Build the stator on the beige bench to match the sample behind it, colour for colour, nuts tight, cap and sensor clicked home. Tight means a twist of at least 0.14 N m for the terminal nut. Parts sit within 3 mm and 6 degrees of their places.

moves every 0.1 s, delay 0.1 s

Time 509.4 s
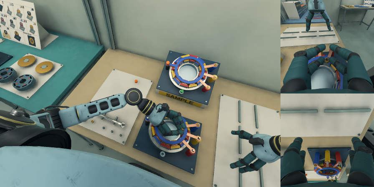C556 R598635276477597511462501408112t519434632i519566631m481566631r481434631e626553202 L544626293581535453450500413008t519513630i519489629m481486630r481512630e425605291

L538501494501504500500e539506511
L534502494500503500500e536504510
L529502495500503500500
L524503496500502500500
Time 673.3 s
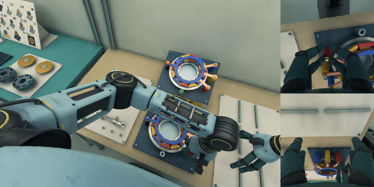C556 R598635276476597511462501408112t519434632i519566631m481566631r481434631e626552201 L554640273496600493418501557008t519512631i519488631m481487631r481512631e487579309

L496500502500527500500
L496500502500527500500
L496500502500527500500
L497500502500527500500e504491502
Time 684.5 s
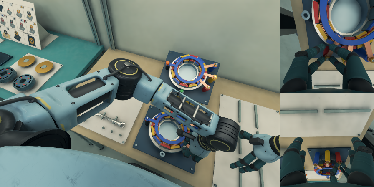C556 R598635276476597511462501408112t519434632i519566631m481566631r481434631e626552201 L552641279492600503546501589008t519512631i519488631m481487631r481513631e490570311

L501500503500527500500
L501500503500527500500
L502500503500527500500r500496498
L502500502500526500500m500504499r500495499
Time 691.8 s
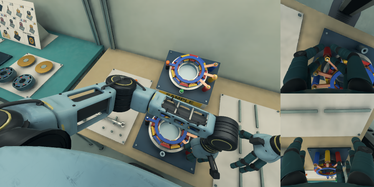C556 R598635276476597511462501408112t519434632i519566631m481566631r481434631e626552201 L557641272500600492400500502010t519513631i519487631m481487631r481514631e486582307

Lt500498499i500505498m500505498r500496498
Lt500497499i500505498m500506498r500495498
Lt500496499i500506498m500507498r500494498
Lt500501501i500497501m500500501r500499500
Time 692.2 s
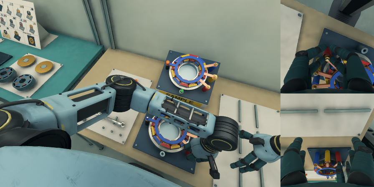C556 R598635276476597511462501408112t519434632i519566631m481566631r481434631e626552201 L557641273500600492400500502003t519510630i519492629m481488631r481513630e486582307

Lr500499501
Li500495502
Lr500498500
L499499499500503500500m500501499r500497500
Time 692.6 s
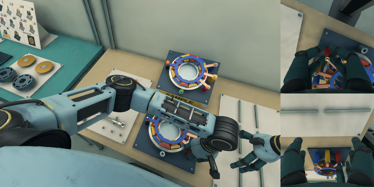C556 R598635276476597511462501408112t519434632i519566631m481566631r481434631e626552201 L557640273500600492400500502007t518512631i519489631m481487632r481514632e486582307

L498499499500507500500m500502499
L497499500500514500500e503493502
L496499500500520500500m500502499r500497499
L496499500500524500500r500496499
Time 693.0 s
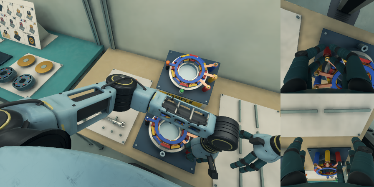C556 R598635276476597511462501408112t519434632i519566631m481566631r481434631e626552201 L556640273499600492401500514007t518512631i519488631m481487631r481513632e487581308

L495499500500526500500r500496498
L495499501500527500500
L495500501500527500500
L495500503500527499500m500502499r500495498
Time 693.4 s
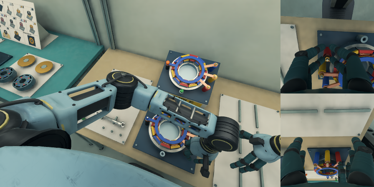C556 R598635276476597511462501408112t519434632i519566631m481566631r481434631e626552202 L555640273497600492409500541007t518512631i519488631m481488631r481514632e487579309

L496500504500527499500
L496500505500528499500
L497500506501528500500r500494497
L498500506501528500500m500500501
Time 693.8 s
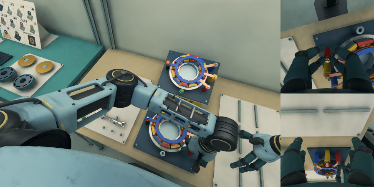C556 R598635276477597511462501408112t519434632i519566631m481566631r481434631e626553202 L554640273495600492422501563007t519512631i519488631m481489630r481513632e488578310

L500500507501528500500
L501500508501528499500
L502499508501528499500
L504499509501528499500r500495498
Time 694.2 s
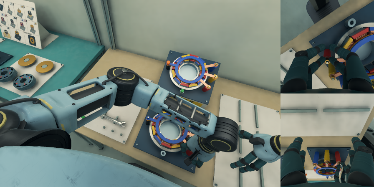C556 R599635276477597511462501408112t519434632i519566631m481566631r481434631e627553203 L552641274492600495447501585007t518512631i519488631m481488631r481512631e490577311

L505499509501528499500
L506499509500528498500
L501501505500528499500r500498500
L497500503500528499500m500501499r500499500e502491502
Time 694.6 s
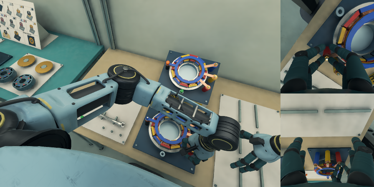C556 R598635276476597511462501408112t519434632i519566631m481566631r481434631e625552201 L552640276492600497470501595007t518512631i519488631m481487632r481509629e488575310

L496500502500528499500m500502499r500500501e503491502
L497500502500527500500
L499501503500527500500m500503499r500500501
L500502504500527500500r500500501
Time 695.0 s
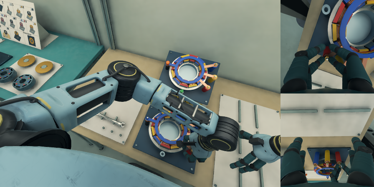C556 R598635276476597511462501408112t519434632i519566631m481566631r481434631e626552202 L552640277492600499503501600007t518512631i519488631m481487632r481511631e490572311

L499502504500528500500m500503499
L499502504500528500500m500503498
L499502504500527500500r500499500
L500502504501527500500
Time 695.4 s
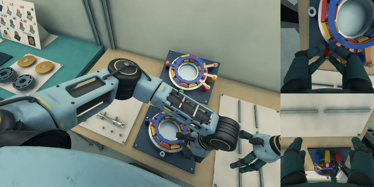C556 R598635276476597511462501408112t519434632i519566631m481566631r481434631e626552202 L552641279493600501533501595007t518512631i519488631m481487631r481513632e490570312

L500501503501527500500m500504499
L501501503501527500500
L501501503500527500500r500498499
L501500503500527500500
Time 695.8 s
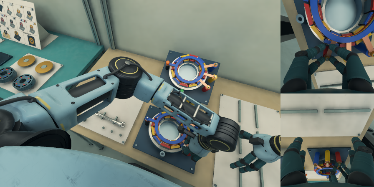C556 R598635276476597511462501408112t519434632i519566631m481566631r481434631e626552202 L553641280493600504559501581007t518512631i519488631m481487631r481513632e490569312

L501500503500527500500
L501499503500525500500m500505499r500497499
L501499502500520500500
L500499501500514500500
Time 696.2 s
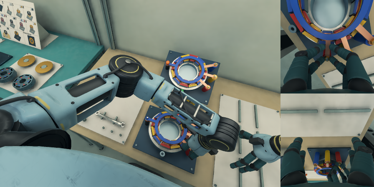C556 R598635276476597511462501408112t519434632i519566631m481566631r481434631e626552202 L554641281494600505578501562007t518512631i519488631m481486631r481513632e491568312

Lm500506499
L499500500r500496498
hold
Lm500506498
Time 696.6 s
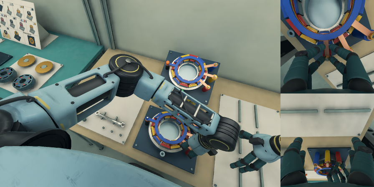C556 R598635276476597511462501408112t519434632i519566631m481566631r481434631e626552202 L554641281495600506582501557007t518512631i519488631m481487632r481513631e491568312

Lm500507498r500495498
hold
L499500500501502500500m500507497
L499500500501506500500
L500500501500512500500r500494498
L501500501500517500500m500508497
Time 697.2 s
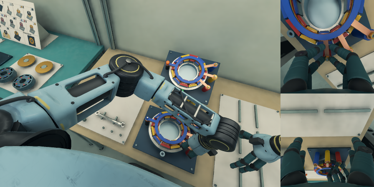C556 R598635276476597511462501408112t519434632i519566631m481566631r481434631e626552202 L554641281495600506583501555007t518512631i519488631m481487632r481513631e491567312

L502500502500521500500
L502500501500523500500
L502500501500521500500r500493498
L502501500500517499500e503494500
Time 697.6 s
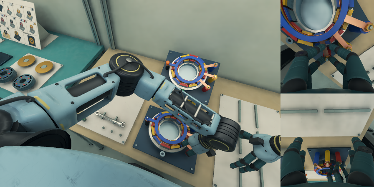C556 R598635276476597511462501408112t519434632i519566631m481566631r481434631e626552202 L555641282496600507594501535007t519512631i519488631m481487631r481513631e491566312

L501501500500512499500e502495500
L500500499m500509497r500493498
Lr500493498
hold
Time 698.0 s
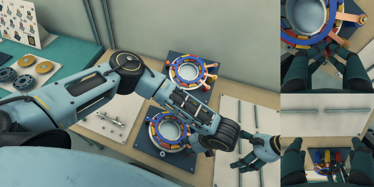C556 R598635276476597511462501408112t519434632i519566631m481566631r481434631e626552201 L556641282498600507597501523007t519512631i519488631m481487631r481513631e492565312

Lr500492497
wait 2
L499498499500496500500t500507500i500493500m500502497r500500498
L498496499500493500500m500501497r500501498
L498496499500493500500t500506500m500500497r500502498
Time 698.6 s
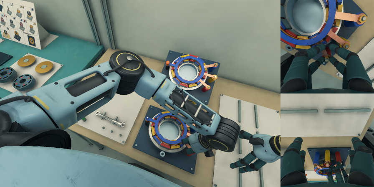C556 R598635276476597511462501408112t519434632i519566631m481566631r481434631e626552202 L556641282498600507597501523010t518513631i519487631m481487631r481513631e492565312

Lm500499498r500503499
Lm500497500r500505501
Li500499500m500495502
Lm500495502
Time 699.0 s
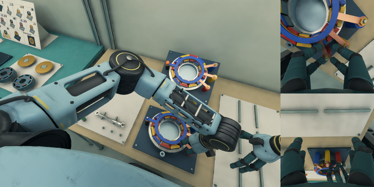C556 R598635276476597511462501408112t519434632i519566631m481566631r481434631e626552201 L555640282497600507596501528021t519519631i519481631m481485629r481516630e491565312

Lr500502501
L499499500500499500500m500498501
L498498500500496500500
L498497500500493500500
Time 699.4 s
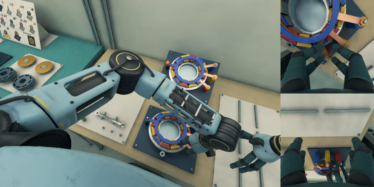C556 R598635276476597511462501408112t519434632i519566631m481566631r481434631e626552201 L555640282497600507596501529022t519519631i519481631m481481631r481519631e491565312

L497496499501487500500
L496495499501480500500
L495493498500473500500
L495492499500466500500
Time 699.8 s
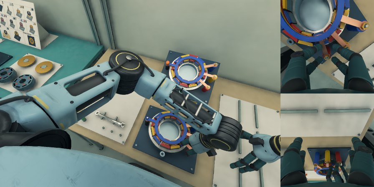C556 R598635276476597511462501408112t519434632i519566631m481566631r481434631e626552201 L555639282496600507592501540022t519519631i519481631m481481631r481519631e491565312

L495493498500462500500
L496494498500458500500
L496496497500456500500
L497497497500453500500
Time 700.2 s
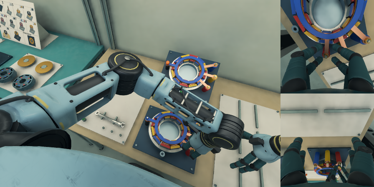C556 R598635276476597511462501408112t519434632i519566631m481566631r481434631e626552201 L554637281494600505566501575022t519519631i519481631m481481631r481519631e490567312

L498498496500449500500e500506498
L500499496500445500500
L502500496500440500500
L504500497500437500500
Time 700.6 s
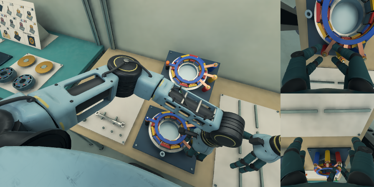C556 R598635276476597511462501408112t519434632i519566631m481566631r481434631e626552201 L554636280492600501516501599022t519519631i519481631m481481631r481519631e490569312

L506500497500433500500
L509500499500430500500
L511500500500428500500e500510495
L513500501500427500500
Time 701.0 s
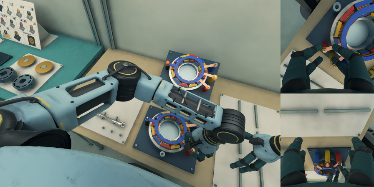C556 R598635276476597511462501408112t519434632i519566631m481566631r481434631e626552201 L556637279493600495447501585022t519519631i519481631m481481631r481519631e490573310

L514500502500427500500
L516499504500426500500
L515499506500427499500
L515499508501429499500
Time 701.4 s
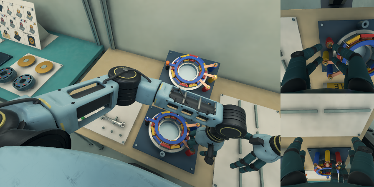C556 R598635276476597511462501408112t519434632i519566631m481566631r481434631e626552201 L562637280498600492403500522022t519519631i519481631m481481631r481519631e490576308

L514500509500432499500e501507495
L513499510500434500500
L511499511500438499500
L509499511501442500500
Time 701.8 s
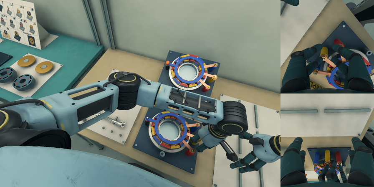C556 R598635276476597511462501408112t519434632i519566631m481566631r481434631e626552202 L567637283504600493413500451022t519519631i519481631m481481631r481519631e490579307

L507500510501448499500
L506501509500454500500
L504500508500460499500
L502501506500464499500
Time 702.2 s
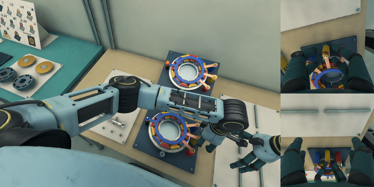C556 R598635276476597511462501408112t519434632i519566631m481566631r481434631e626552202 L569637287507600496452500412022t519519631i519481631m481481631r481519631e490581305

L501501505501468499500e501503498
L500502504501470500500e501502498
L500503504501473500500
L500504503500475500500
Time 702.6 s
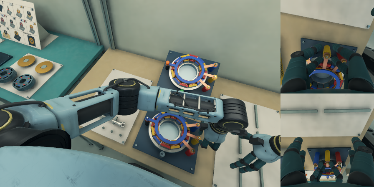C556 R598635276476597511462501408112t519434632i519566631m481566631r481434631e626552201 L570637289508600499486501401022t519519631i519481631m481481631r481519631e490582304

L500505502500479500500
L499505502500482500500
L499505501500486500500
L498504501500490500500
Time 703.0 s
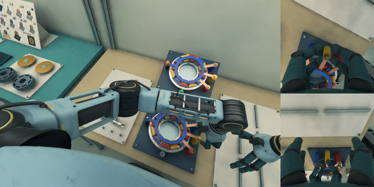C556 R598635276476597511462501408112t519434632i519566631m481566631r481434631e626552201 L570639290507600501509500400022t519519631i519481631m481481631r481519631e490583303

L498503500500493499500
hold
hold
L499500500501499500500
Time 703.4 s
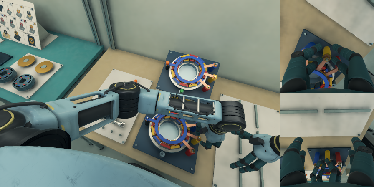C556 R598635276476597511462501408112t519434632i519566631m481566631r481434631e626552201 L570640290508600502516500401022t519519631i519481631m481481631r481519631e490584303

hold
hold
L499499499500500500500
hold
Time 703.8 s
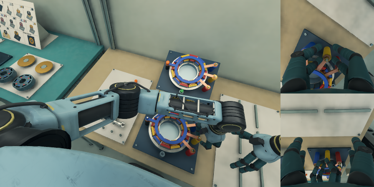C556 R598635276476597511462501408112t519434632i519566631m481566631r481434631e626552201 L570640290508600502517501401022t519519631i519481631m481481631r481519631e490584303

Lt500495500i500505500m500505500r500495500
hold
Lt500495500i500505500r500495500
Lt500499500i500501500m500501500r500499500
Lt500496498i500506498m500506498r500494498
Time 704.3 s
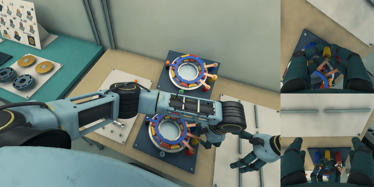C556 R598635276476597511462501408112t519434632i519566631m481566631r481434631e626552201 L570640290508600502517501401012t519514631i519485631m481485631r481514631e490584303

Li500506498r500494498
Lt500496499i500506498m500507498r500494498
hold
hold
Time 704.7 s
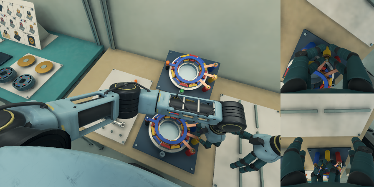C556 R598635276476597511462501408112t519434632i519566631m481566631r481434631e626552201 L570640290508600502517501401002t519510630i519492629m481486631r481512630e490584302

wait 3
L499500499500505500500
L499500498500510500500
L499500497500517500500
L498500497500522500500t500503501i500496502m500502500r500500501
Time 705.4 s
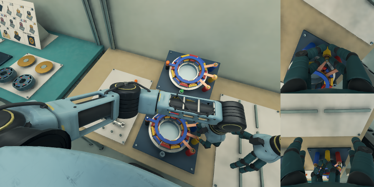C556 R598635276476597511462501408112t519434632i519566631m481566631r481434631e626552201 L571640290508600501508501400002t519510630i519492629m481486631r481512630e490584303

L498500496500525500500
L498499496500526500500t500502501r500500501
L498499496500526500500m500503500
L497500496500527500500e501494504
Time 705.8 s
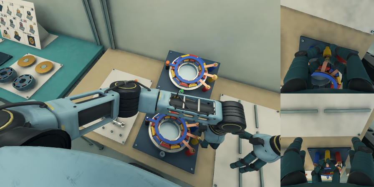C556 R598635276476597511462501408112t519434632i519566631m481566631r481434631e626552201 L570640289508600499481501402008t519512631i519488631m481486631r481514632e490583303

L497500496500527499500r500498500e501494504
L496500495499527500500m500503499r500497499
L497500496499527500500m500504499
L496500496500527500500
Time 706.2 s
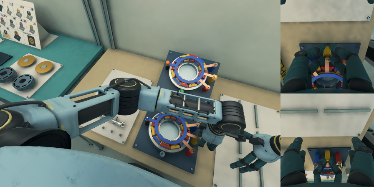C556 R598635276476597511462501408112t519434632i519566631m481566631r481434631e626552201 L570640288507600497457501410008t519512631i519488631m481487632r481514632e490582304

L496500496500527500500r500496499
L496499496500527500500m500504499
L496499496500527500500r500496498
L496499497500527500500r500495498
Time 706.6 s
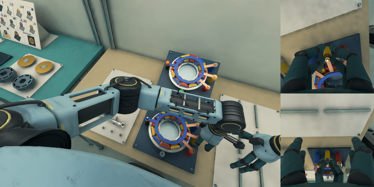C556 R598635276476597511462501408112t519434632i519566631m481566631r481434631e626552201 L569640286506600495430501429008t519512631i519488631m481487632r481514632e490580305

L496499497500526500500m500505499
L495498497500526500500
L495498497499527500500m500505498
L495498498499527500500r500494498
